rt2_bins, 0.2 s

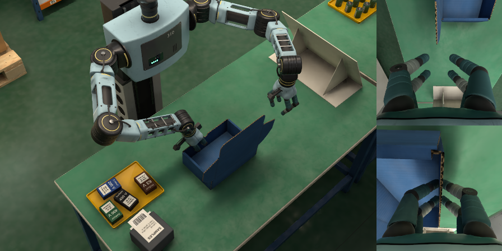R 383 -49 856, 3 31 -95, -100 -2 -4, 0, tips 19 -5 130, 19 7 130, -19 7 130, -19 -5 130. L 565 216 1061, 0 0 -100, -100 0 0, 36, tips 19 26 131, 19 -26 131, -19 -26 131, -19 26 131. Base. Camera 1244 -816 2500, -47 39 -80, 65 76 -1

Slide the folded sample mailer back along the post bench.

0 128 128 128 128 128 128 255 127 128 129 128 128 128 128 128 129 128 128 128 128 128 128 128 128 128 173 128 128 128 128 128 128 128 128 128 128 128 128 154 128 128
